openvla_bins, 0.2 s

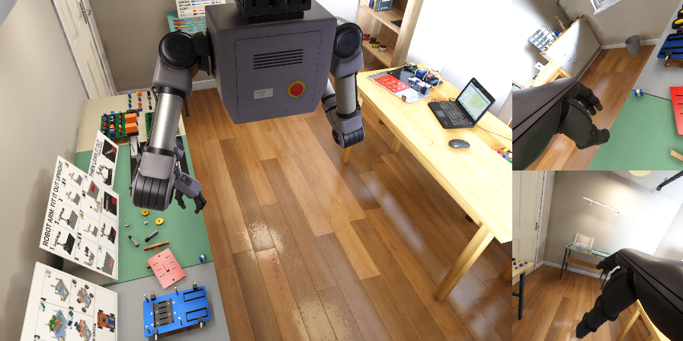R 171 -457 1501, -37 39 84, -2 -91 41, 96, tips 15 -12 123, 26 105 124, 5 106 125, -16 106 122, -40 102 103. L -240 135 1282, -4 74 67, -97 -19 15, 36, tips 15 -22 124, 23 -73 125, 5 -73 125, -11 -40 66, -27 -38 60. Base. Camera 1947, 0 -73 -69

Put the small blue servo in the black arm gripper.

128 128 128 128 128 128 255 128 128 128 128 128 128 128 128 128 128 128 128 128 128 128 143 166 115 129 159 152 96 128 128 128 128 128 128 128 128 128 128 128 128 128 128 128 128 128 128
